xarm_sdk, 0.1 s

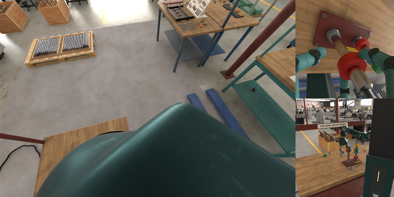R 27 374 174, 30 -27 -91, 67 -62 40, 63, tips 0 -46 153, 32 19 153, -32 18 153. Base. Camera 71 -50 919, 31 -38 -87, -78 -63 0
arm.set_servo_cartesian([27.3, 374.0, 174.1, 156.1, -0.7, 47.3])
arm.set_gripper_position(363)
arm.move_thumb(0.0, -45.7, 152.9)
arm.move_index(32.1, 18.5, 153.1)
arm.move_middle(-32.0, 18.5, 153.1)
base.move(0.0, 0.0, 0.0)

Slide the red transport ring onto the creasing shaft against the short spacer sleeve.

arm.set_servo_cartesian([27.4, 374.3, 154.5, 151.0, -0.9, 47.3])
arm.set_gripper_position(274)
arm.move_thumb(0.0, -45.9, 152.9)
arm.move_index(20.1, 12.1, 149.7)
arm.move_middle(-20.2, 11.9, 149.9)
base.move(-0.3, 0.0, 0.0)
